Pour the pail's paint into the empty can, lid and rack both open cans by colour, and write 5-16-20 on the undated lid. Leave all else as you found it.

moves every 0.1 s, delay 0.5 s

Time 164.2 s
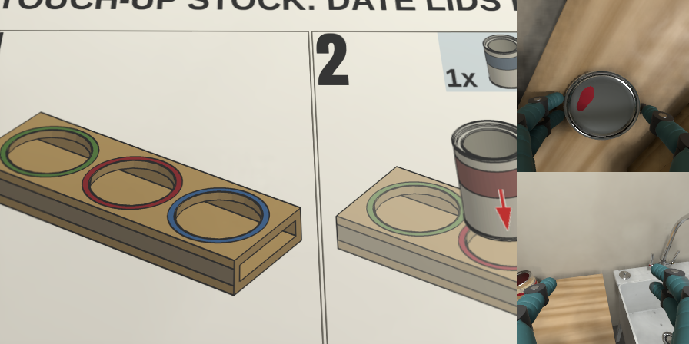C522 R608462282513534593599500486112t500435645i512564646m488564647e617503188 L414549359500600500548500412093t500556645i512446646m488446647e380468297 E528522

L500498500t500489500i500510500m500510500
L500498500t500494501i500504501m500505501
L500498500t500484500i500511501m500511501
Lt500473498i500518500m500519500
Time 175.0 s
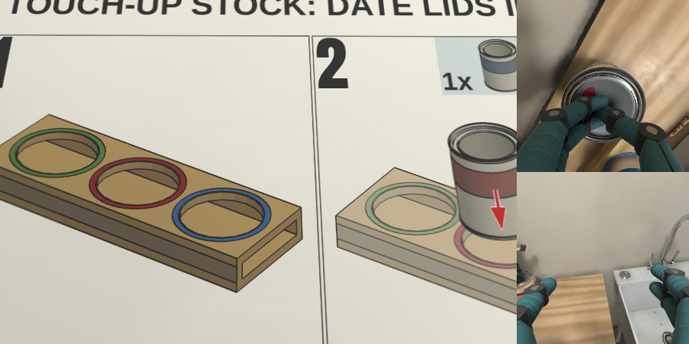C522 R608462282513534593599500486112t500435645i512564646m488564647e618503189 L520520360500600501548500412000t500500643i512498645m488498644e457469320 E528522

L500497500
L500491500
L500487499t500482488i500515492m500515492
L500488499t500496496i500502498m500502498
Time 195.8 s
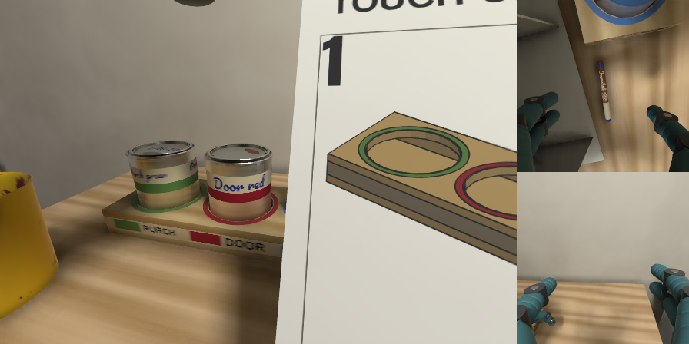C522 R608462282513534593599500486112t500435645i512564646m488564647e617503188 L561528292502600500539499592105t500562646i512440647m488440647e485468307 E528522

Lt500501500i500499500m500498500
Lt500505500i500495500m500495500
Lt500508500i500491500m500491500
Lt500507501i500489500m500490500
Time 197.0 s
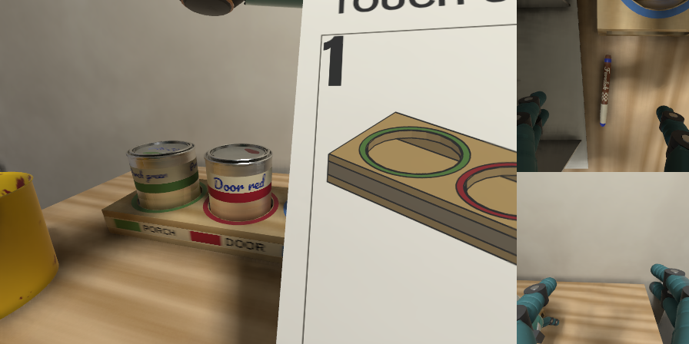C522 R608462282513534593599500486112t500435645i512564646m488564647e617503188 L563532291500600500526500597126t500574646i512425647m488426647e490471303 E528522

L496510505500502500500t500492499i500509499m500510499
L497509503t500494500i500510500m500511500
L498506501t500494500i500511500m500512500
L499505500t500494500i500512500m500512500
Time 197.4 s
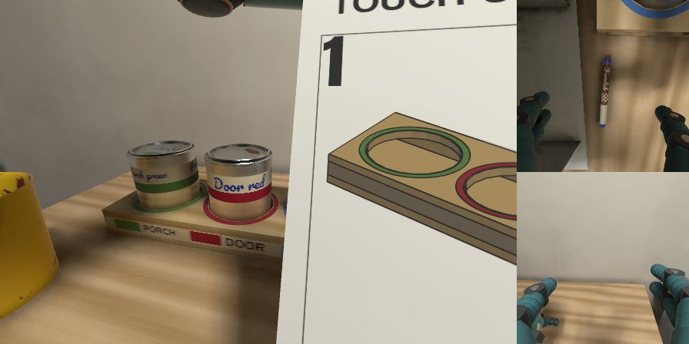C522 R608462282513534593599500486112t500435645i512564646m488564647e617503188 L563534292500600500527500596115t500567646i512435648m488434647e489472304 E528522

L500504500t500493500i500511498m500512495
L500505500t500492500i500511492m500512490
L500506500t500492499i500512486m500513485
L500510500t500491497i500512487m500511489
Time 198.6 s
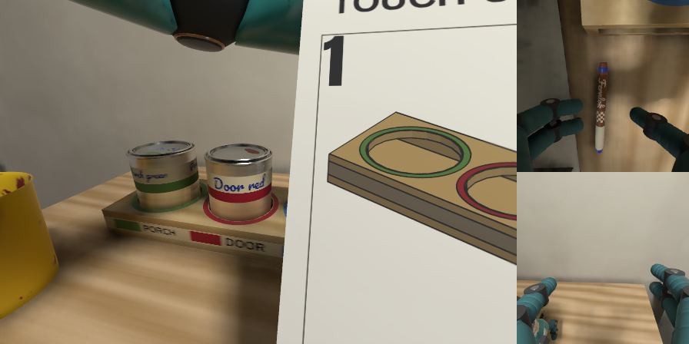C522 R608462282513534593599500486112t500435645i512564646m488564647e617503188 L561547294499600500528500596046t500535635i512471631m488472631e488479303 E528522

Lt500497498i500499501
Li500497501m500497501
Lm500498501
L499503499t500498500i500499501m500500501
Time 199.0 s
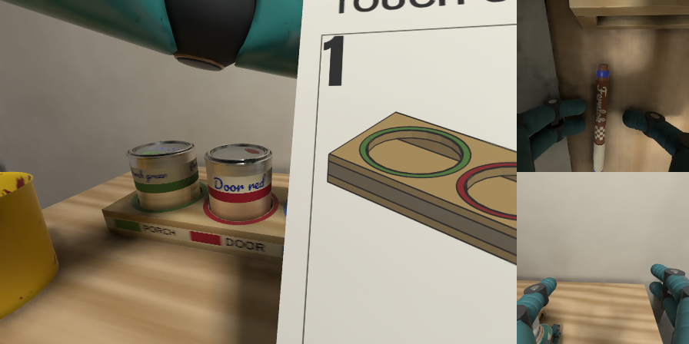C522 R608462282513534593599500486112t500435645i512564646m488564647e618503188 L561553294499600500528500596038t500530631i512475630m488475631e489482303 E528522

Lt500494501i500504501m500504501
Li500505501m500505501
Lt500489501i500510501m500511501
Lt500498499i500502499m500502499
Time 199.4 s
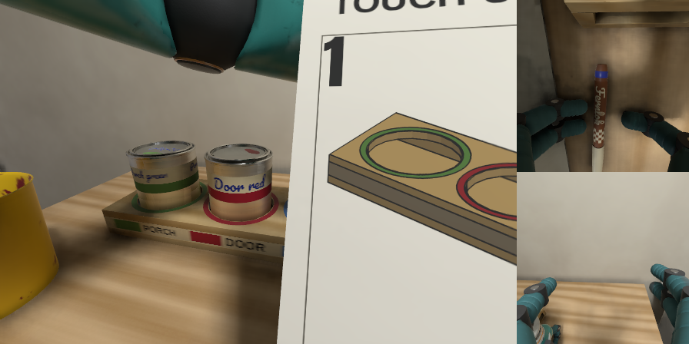C522 R608462282513534593599500486112t500435645i512564646m488564647e617503188 L561554294500600501528499596035t500527629i512476630m488475630e489483303 E528522

Lt500493496i500506497m500506497
Lt500488493i500510495m500510495
L500501501t500487494i500511496
Lt500491496i500509497m500509497
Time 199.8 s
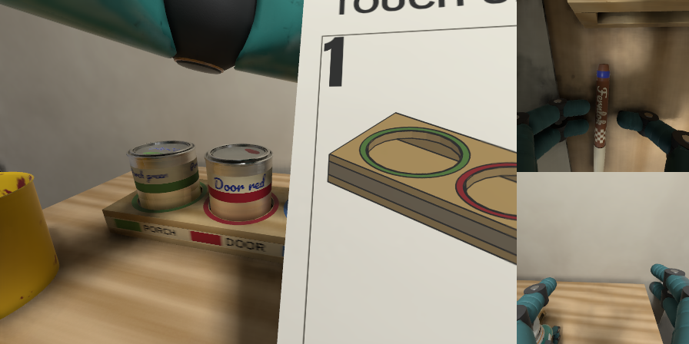C522 R608462282513534593599500486112t500435645i512564646m488564647e618503188 L561554294500600500529500596026t500522629i512480630m488479630e489483303 E528522

Lt500491497i500509497m500509497
hold
Lt500490495i500510496m500510496
Lt500489495i500511496m500511496
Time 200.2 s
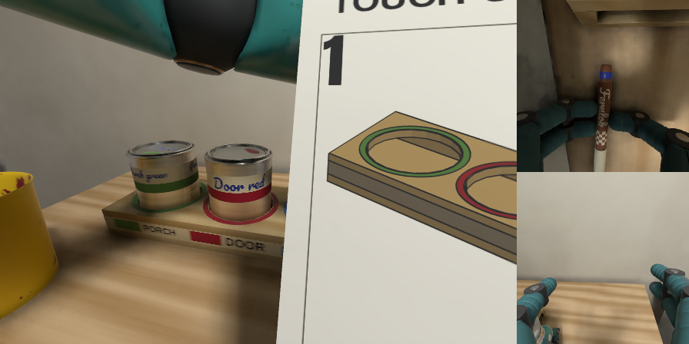C522 R608462282513534593599500486112t500435645i512564646m488564647e618503188 L561555293500600500529500596008t500512625i512488627m488487627e488483303 E528522

Li500511495m500511495
hold
hold
Rt500499500
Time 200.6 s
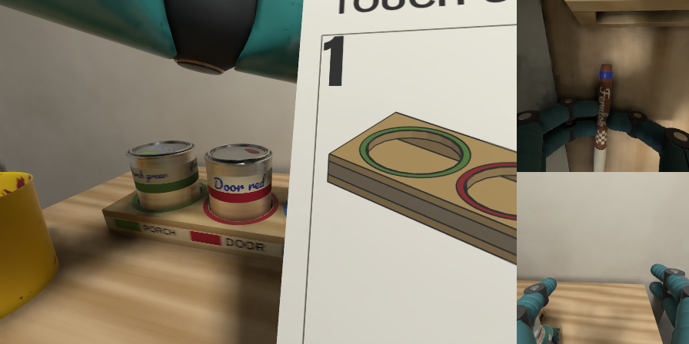C522 R608462282513534593599500486112t500435645i512564646m488564647e618503188 L561554294500600500529500596006t500512626i512489628m488488628e489483303 E528522

Rt500496500i500503500m500503500
Rt500493500i500507500m500507500
Rt500494501i500509500m500508500
Rt500494500m500506500
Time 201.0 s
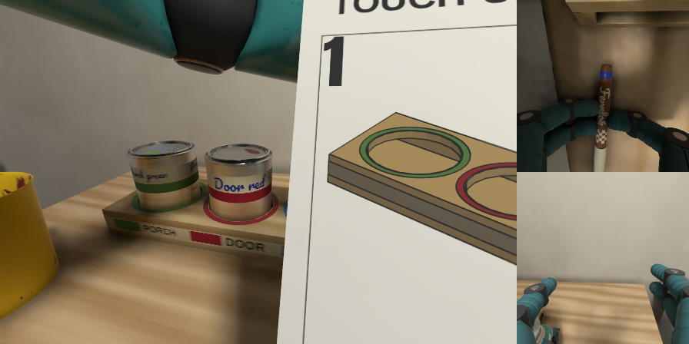C522 R608462282513534593599500486112t500435645i512564646m488564647e618503188 L561554294500600500529500596006t500511627i512489629m488488629e489483303 E528522

Rt500496500m500503500
hold
hold
Rt500501500i500499500m500499500 L500501500
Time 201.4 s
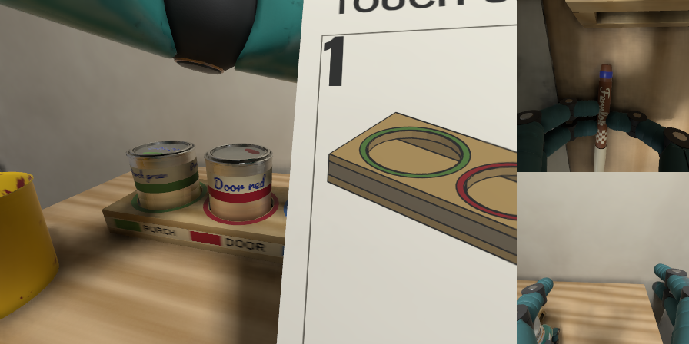C522 R608462282513534593599500486126t500429646i512571646m488571646e618503188 L561554294500600500528500596006t500511627i512489629m488488629e489483303 E528522

Rt500510500i500490500m500490500 L500496500
Rt500512500i500488500m500488500 L500490500500501500500
Rt500511500i500488500m500489500 L500480501500504499500t500488493i500512494m500512494
Rt500508500i500489500m500489500 L500472501501508498500
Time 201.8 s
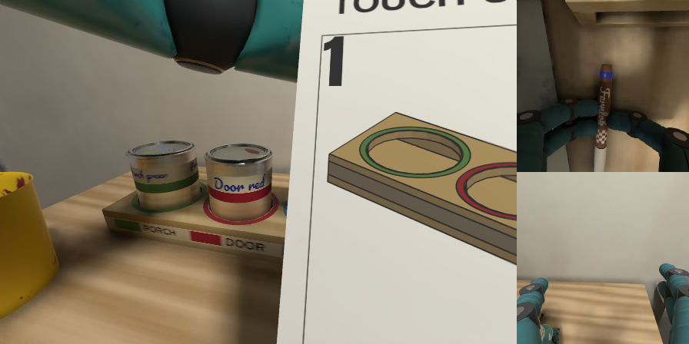C522 R608462282513534593599500486126t500425646i512574646m488574646e618503188 L561554294500600500528500596006t500511627i512489629m488489629e489483303 E528522

Rt500506500i500488500m500489500 L501463502503514496500
Rt500505500i500488500m500489500 L502456504504520495500
Rt500506499i500488499m500489500 L503452506506525494500
Rt500507499i500488493m500488495 L503450508508527493500
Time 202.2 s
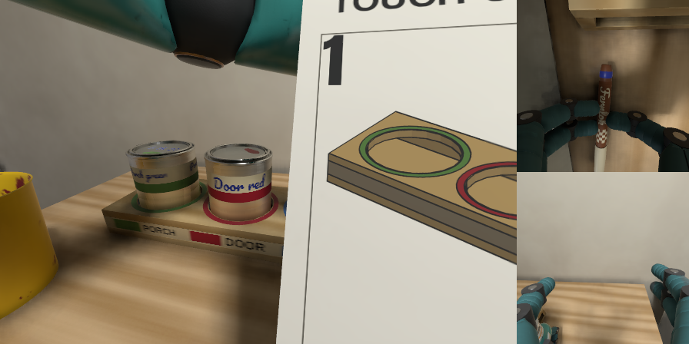C522 R608462282513534593599500486109t500437646i512562647m488562647e617503188 L561549294500600500531500595006t500512627i512489629m488489629e488480304 E528522

Rt500508500i500488489m500488491 L504449509510528492500
Rt500509500i500488486m500487485 L504450509512529492500
Rt500509496i500490490m500489488 L505452509514529491500
Rt500509492i500497494m500497493 L505452510515528491500
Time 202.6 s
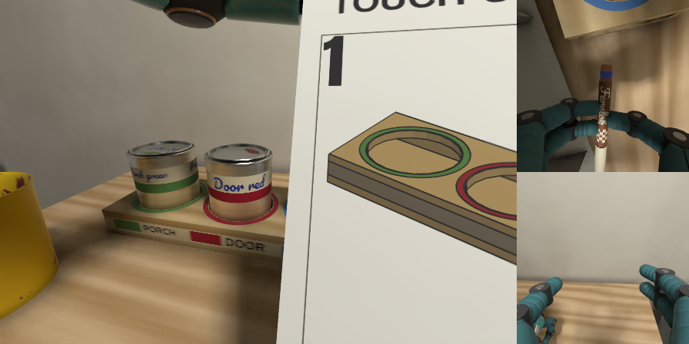C522 R608462282513534593599500486087t500444646i512548646m488549647e618503188 L562531296509599506556490582005t500512627i512489630m488489630e484469307 E528522

Rt500509489i500497498m500497498 L504453509517527491500
Rt500512488m500498500 L504455507519525491500
R497500500500498501500t500510494i500499500m500498500 L504458505521523491500
R492500501500496502500t500505502i500494499m500494498 L503459504522523491500
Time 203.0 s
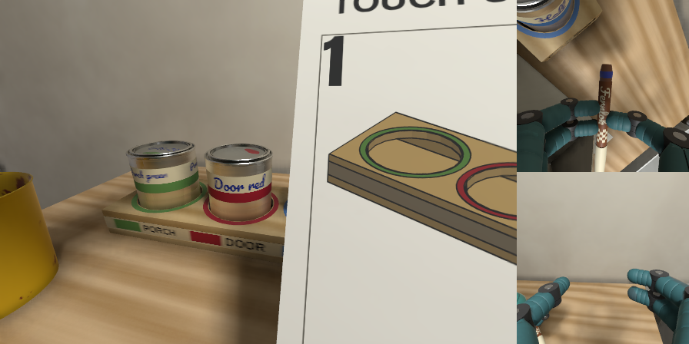C522 R608462282513534593599500486060t500455645i512531632m488531633e617503188 L565508300526595516583470547005t500512627i512489630m488489630e478457310 E528522

R484500502499493504500t500496502i500499500m500499500 L502460504523522491500
R476500504499489506500t500499497 L501461504524520490500
R469500505499484508500t500501495 L500463501526518490500
R463500505499481509500t500503496 L499464499527516491500
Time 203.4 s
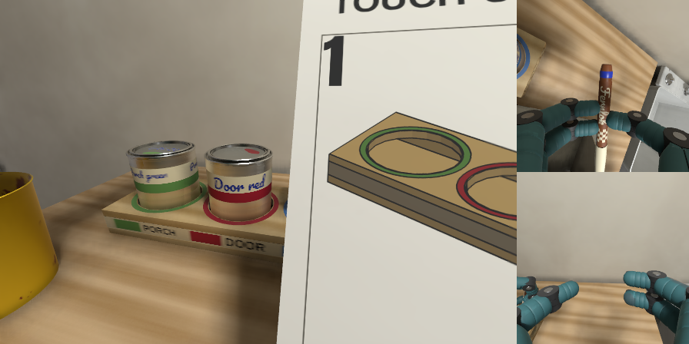C522 R608462282513534593599500486045t500467633i512529630m488529631e618503188 L567490303544586527588453507005t500512627i512489630m488489629e472450312 E528522

R461499505499481510500t500499500i500499500m500499500 L498465498528514491500
R461500506499481510500t500502500i500500501m500501500 L497469498527512491500
R462500507500482509500i500501500 L497474497523510492500
R466501508500484508500i500501500m500501500 L498480498518508494500
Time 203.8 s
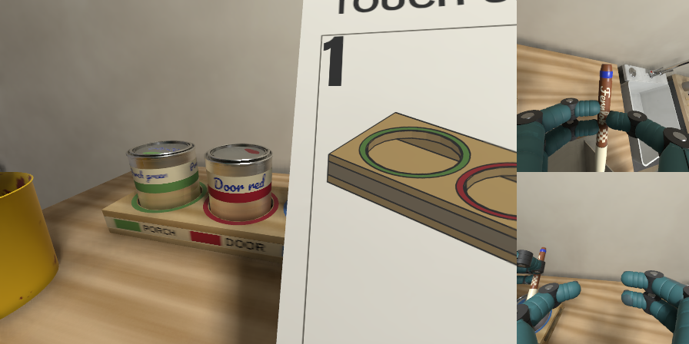C522 R599462284497535594600508500042t500468632i512527630m488527631e617504191 L568472305566566537575447461005t500512627i512489630m488489629e463443313 E528522

R472503510499488506500 L499489499510504497500
R478504513499492504500
R483505515500496502500e491506517 L500500500501500499500
R488506515
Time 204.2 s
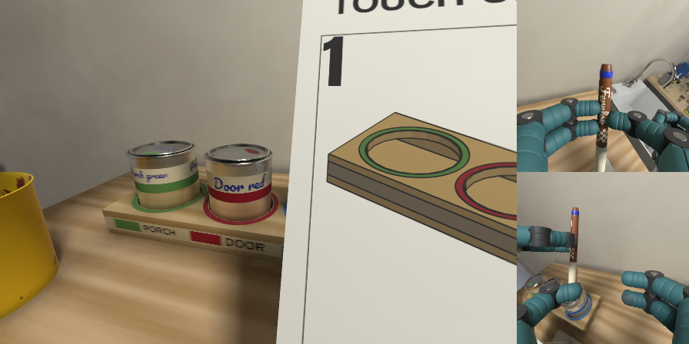C522 R579461286462532587592524531040t500470630i512527631m488528631e614507200 L568455304582536543555464425005t500512627i512490630m488489629e454439314 E528522

R490505514
R493503511
R496503505
R499501501
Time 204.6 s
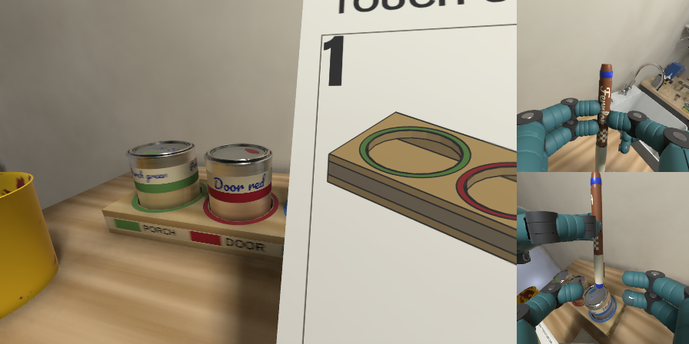C522 R569463291449530581585529543040t500471630i512528631m488528631e611509206 L567452304585530543552470420005t500512628i512490630m488489629e452438314 E528522

hold
hold
R500498501t500501500i500499500m500499500
R500496501t500504498i500497499m500496499
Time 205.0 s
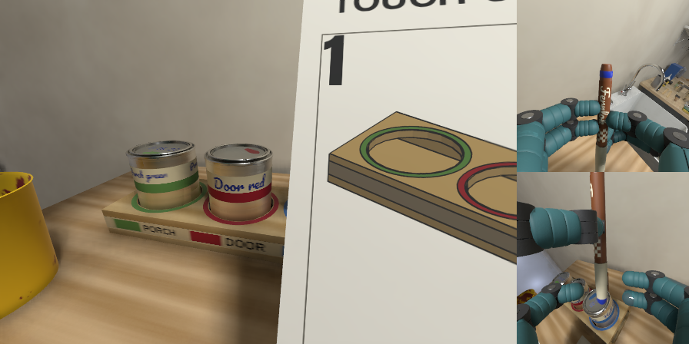C522 R565465297449530580585530543040t500471630i512528631m488528631e608510212 L567452304585529544551470420005t500512628i512490630m488489629e452439314 E528522

R500496501t500505500i500495500m500495500
R500497501t500504500i500495500m500495500
Ri500496500m500496500
Rt500502500
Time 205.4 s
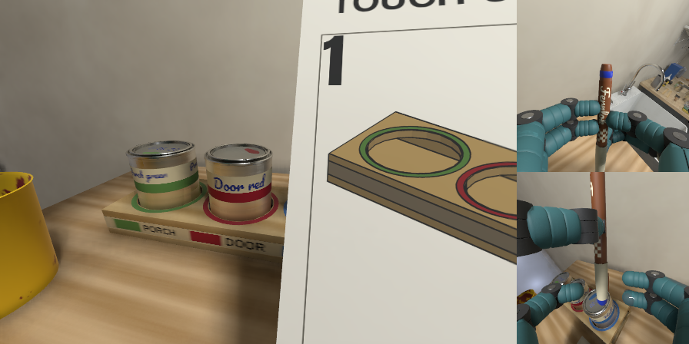C522 R565465297449530581585530543040t500471630i512528631m488528631e608510212 L567452304585529544551470420005t500512628i512490630m488489629e452439315 E528522

R500500500t500501499i500497499m500497499
Rt500501500i500497500m500497500
R500499500t500503500i500496500m500495500
Rt500504501i500496501
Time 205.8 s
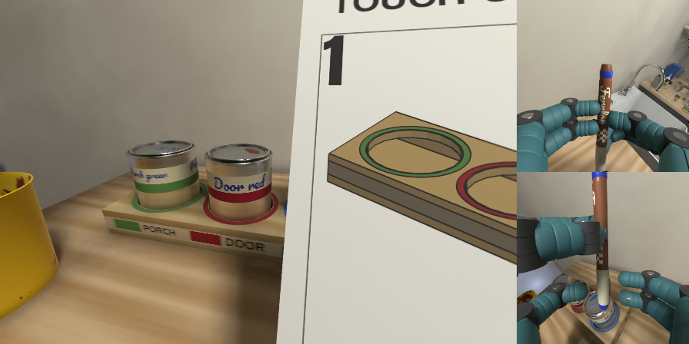C522 R565463297449530581585530543030t500476629i512523630m488523631e608509213 L567452304585529544551470420005t500512628i512490630m488489629e452439315 E528522

Rt500504500i500496500m500496500
Rt500504500i500496500
Rt500501499i500499500m500500501
Rt500504497i500496498m500496498
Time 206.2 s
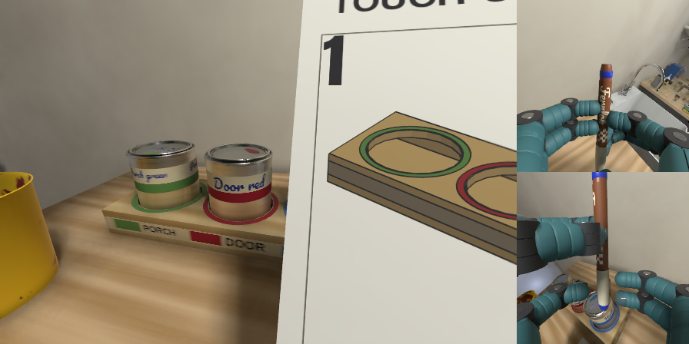C522 R565463297449530581585530543025t500478629i512519630m488519630e609509213 L567452304585529543551470420005t500512628i512490630m488489629e452439315 E528522

Rt500502500i500499500m500499500
Rt500502499i500497499m500497499
Rt500505498i500495498m500496498
Rt500509495i500492496m500492496
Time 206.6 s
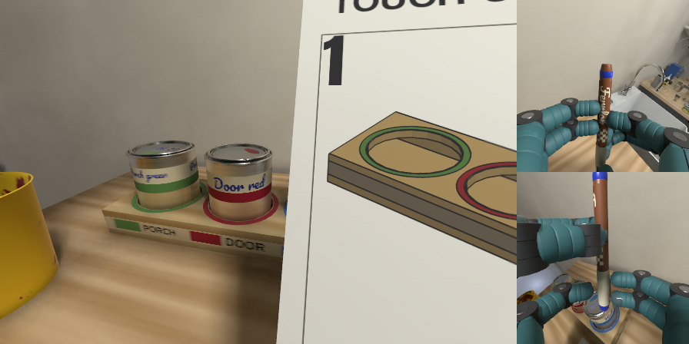C522 R565463297449530581585530543017t500482630i512515630m488516630e609509213 L567452304585529543551470420005t500512628i512490630m488489629e452439315 E528522

Rt500512493i500489495m500490495 Li500512493
Ri500490495
Rt500513492i500488494m500489495
hold
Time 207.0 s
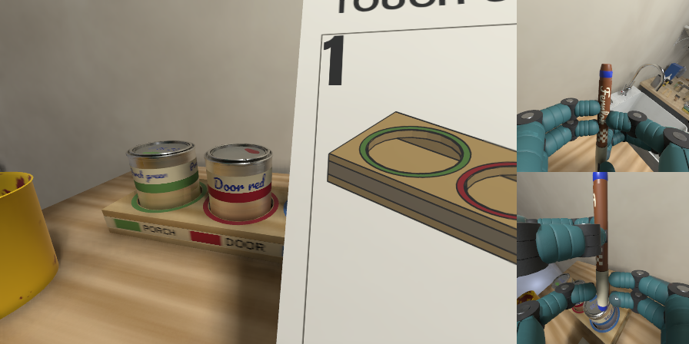C522 R565463297449530581585530543011t500485628i512513630m488513629e609509213 L567452304585529543551470420005t500512628i512489630m488489629e452439315 E528522

Rt500514492m500488495
Ri500487494m500488494 L501500500
L501498501
L501495503
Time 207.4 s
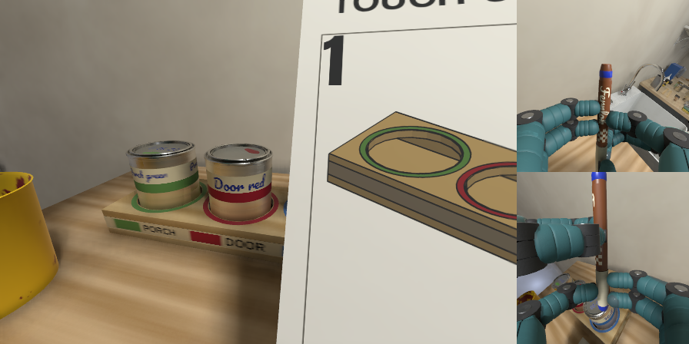C522 R565463297449530581585530543009t500487628i512512629m488512629e609509213 L567452304585529543551470420005t500512627i512489630m488489629e452439315 E528522

L502490504e498492497
L502485506
R499501500 L502483507
L502484508
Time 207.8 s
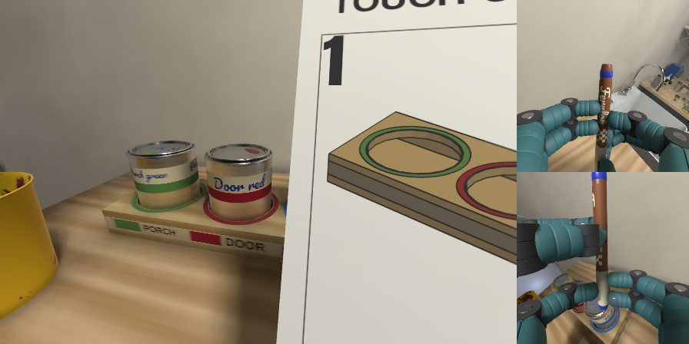C522 R565463297449530581585530543008t500487629i512512630m488512630e609509213 L567452304585530543551470420005t500512627i512490630m488489630e452439315 E528522

L502484508
L502487506
L501493503
L500497501
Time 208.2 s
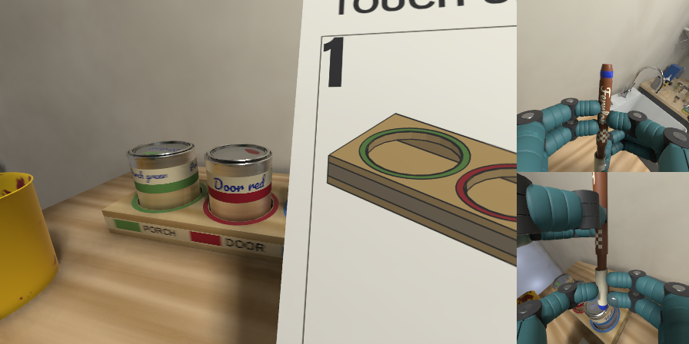C522 R565463297449530581585530543008t500487629i512511630m488511630e608509213 L568447306585529543551470420005t500512628i512490630m488489629e451436313 E528522

hold
hold
L489502503500501501500
Rt500514489 L477505507500502501500
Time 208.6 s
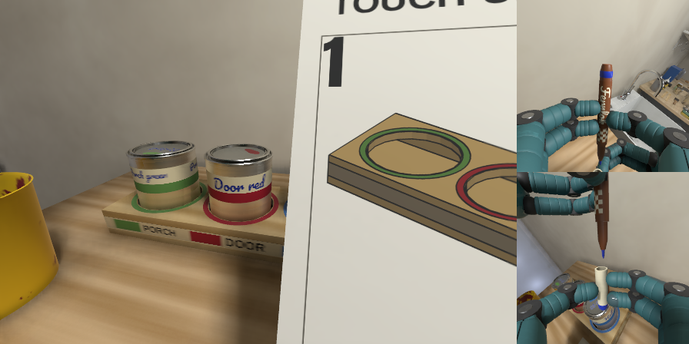C522 R565463297449530581585530543008t500487629i512511630m488511630e608509213 L569441309585530543551470420005t500512628i512490630m488489629e451434313 E528522

L466511510501504502500
L460520511503507505500e450508504
L456528511504511506500e442510500
L454534510504513507500
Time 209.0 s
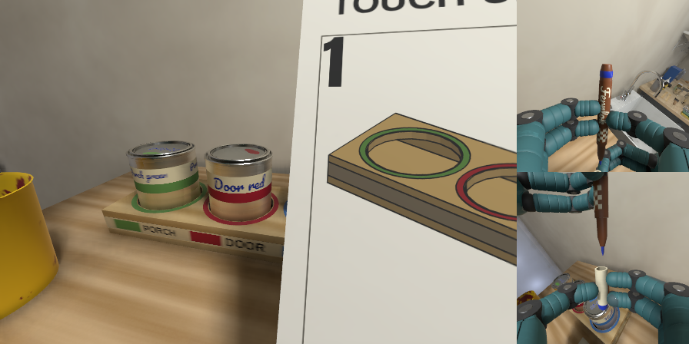C522 R565463297449530581585530543008t500487629i512511630m488511630e608509213 L568441309585530543551470419005t500512628i512490630m488489629e451434312 E528522

L453538510504515507500
L454536509505515506500
L459534508505514505500
L465531507504513504500
